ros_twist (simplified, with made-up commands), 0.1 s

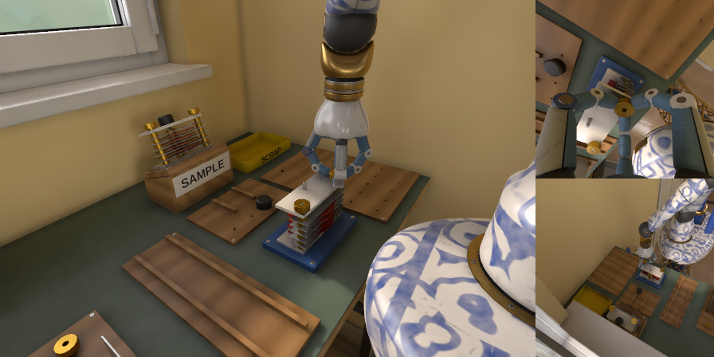R 356 -96 88, 0 0 -100, -100 0 0, 20, tips 0 -19 131, 15 9 132, -15 9 131. Base. Camera 149 348 365, 56 -67 -49, -78 -62 -5

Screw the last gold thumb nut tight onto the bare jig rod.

twist: {linear: {x: 0.000, y: 0.000, z: 0.000}, angular: {x: 0.00, y: 0.00, z: -0.73}}
gripper: {position: 0.020}
thumb: {thumb_x: 0.000, thumb_y: -0.031, thumb_z: 0.012}
index: {index_x: 0.039, index_y: 0.011, index_z: 0.010}
middle: {middle_x: -0.023, middle_y: 0.028, middle_z: 0.013}
cmd_vel: {linear: {x: 0.000, y: 0.000}, angular: {z: 0.00}}
